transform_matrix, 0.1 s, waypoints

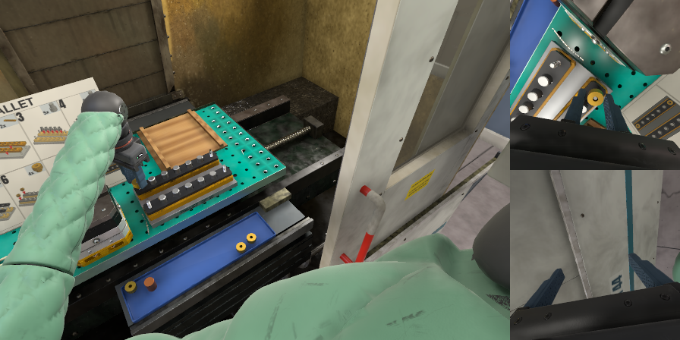R 240 -275 724, 81 8 -58, -57 -10 -81, 110. L 768 396 1019, -1 0 -100, 84 54 -1, 31. Base. Camera 135 370 1568, 64 -32 -70, -49 -87 -4
right matrix: 0.123 -0.572 0.811 0.240 -0.992 -0.098 0.082 -0.275 0.033 -0.815 -0.579 0.724; gripper: 0.110
left matrix: -0.536 0.844 -0.005 0.768 0.844 0.536 -0.003 0.396 0.001 -0.006 -1.000 1.019; gripper: 0.031
base: 0.000 0.000 0.000

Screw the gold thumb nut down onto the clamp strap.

right matrix: 0.123 -0.571 0.812 0.240 -0.992 -0.099 0.081 -0.275 0.034 -0.815 -0.578 0.724
left matrix: -0.695 0.719 -0.005 0.769 0.719 0.695 -0.003 0.394 0.002 -0.006 -1.000 1.018; gripper: 0.000
